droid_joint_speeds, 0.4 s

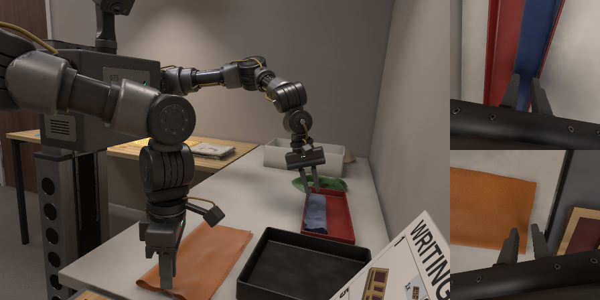R joints 98 48 -111 102 -72 4 122, 508 -356 818, 0 5 -100, 36 -93 -4, 22. L joints 102 9 -120 68 -59 5 65, 700 144 861, 31 0 -95, -95 -7 -31, 20. Torso joints 656. Base. Camera 765 -765 1161, -36 91 -22, 93 38 5

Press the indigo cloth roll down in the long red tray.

[0.30, -0.04, -0.22, 0.23, 0.03, 0.09, -0.25, 0.80, 0.00, 0.00, 0.00, -0.01, 0.00, 0.01, 0.00, 0.82, -0.001, 0.000, 0.000, 0.000]
